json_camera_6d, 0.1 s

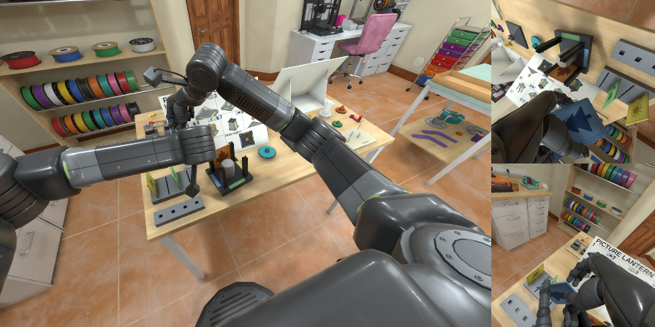R -195 -94 526, -21 79 58, -63 -56 54, 13, tips 15 33 125, 23 61 125, 6 61 125, -10 40 66, -22 39 60. L -201 -46 559, -83 -12 55, -55 1 -83, 76, tips 14 0 125, 23 -95 126, 6 -87 125, -10 -43 56, -22 -41 51. Base. Head -23 48. Camera 1467, 0 -66 -75
{"right": {"position": [-0.195, -0.094, 0.526], "rotation": [-0.744, 0.253, -0.618, -0.635, -0.557, 0.535], "gripper": 0.013, "thumb": [0.015, 0.033, 0.125], "index": [0.023, 0.061, 0.125], "middle": [0.006, 0.061, 0.125], "ring": [-0.010, 0.040, 0.066], "little": [-0.022, 0.039, 0.060]}, "left": {"position": [-0.201, -0.046, 0.559], "rotation": [-0.095, 0.993, 0.072, -0.553, 0.007, -0.833], "gripper": 0.076, "thumb": [0.014, 0.000, 0.125], "index": [0.023, -0.095, 0.126], "middle": [0.006, -0.087, 0.125], "ring": [-0.010, -0.043, 0.056], "little": [-0.022, -0.041, 0.051]}, "base": [0.000, 0.000, 0.000], "head": [-0.393, 0.840]}

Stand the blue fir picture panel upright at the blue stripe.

{"right": {"position": [-0.196, -0.088, 0.530], "rotation": [-0.744, 0.254, -0.619, -0.635, -0.557, 0.535], "gripper": 0.003, "thumb": [0.015, 0.039, 0.125], "index": [0.023, 0.056, 0.125], "middle": [0.006, 0.056, 0.125], "ring": [-0.010, 0.040, 0.066], "little": [-0.021, 0.039, 0.060]}, "left": {"position": [-0.201, -0.046, 0.559], "rotation": [-0.095, 0.993, 0.072, -0.553, 0.007, -0.833], "gripper": 0.061, "thumb": [0.016, -0.015, 0.126], "index": [0.022, -0.084, 0.127], "middle": [0.006, -0.085, 0.124], "ring": [-0.010, -0.043, 0.055], "little": [-0.021, -0.041, 0.052]}, "base": [0.000, 0.000, 0.000], "head": [-0.393, 0.840]}
